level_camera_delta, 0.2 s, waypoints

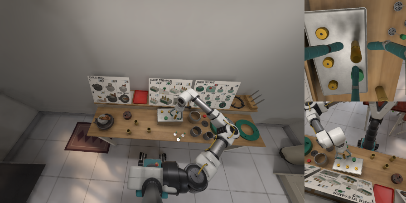R 226 909 414, -1 100 -2, -55 -3 -83, 52, tips 0 -32 199, 28 16 199, -28 17 199. Base. Camera 1077, 0 84 54, 100 0 0

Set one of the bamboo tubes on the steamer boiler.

R500500500500500500502t500498500i501500500m499501500 B500500500
